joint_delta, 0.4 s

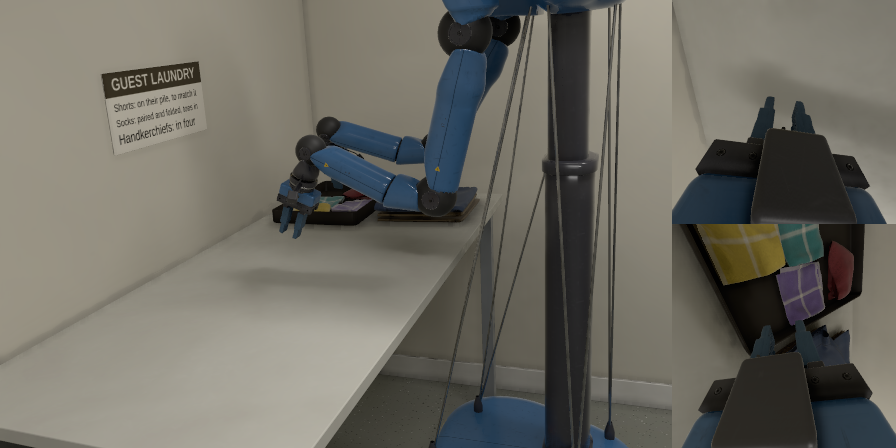R joints -8 23 86 -37 -102 1, 592 -278 138, 13 -58 -81, -10 -82 57, 33. L joints 0 6 110 4 -95 -90, 541 203 117, 37 -7 -93, -93 1 -37, 28. Torso joints 728. Base. Camera -244 1756 601, 38 -89 -27, -93 -37 -8

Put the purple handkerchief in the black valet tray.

R496493529510485498505 B500500500
